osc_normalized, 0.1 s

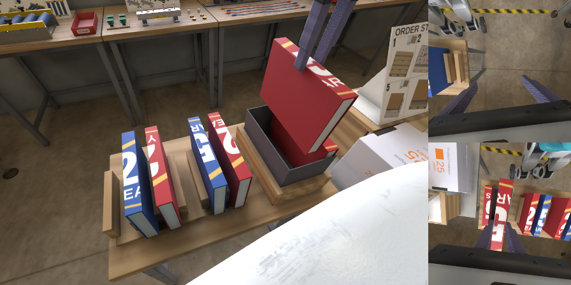R 391 -397 361, 4 0 -100, 16 99 0, 34. L 508 359 300, 0 0 -100, 0 100 0, 128. Base. Head -28 49. Camera 139 -38 559, 57 -31 -76, -47 -88 0

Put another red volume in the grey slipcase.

[-0.007, -0.044, -0.048, 0.000, -0.005, 0.002, 1.00, 0.000, 0.000, 0.000, 0.000, 0.000, 0.000, -1.00, 0.000, 0.000, 0.000, 0.000, 0.000]
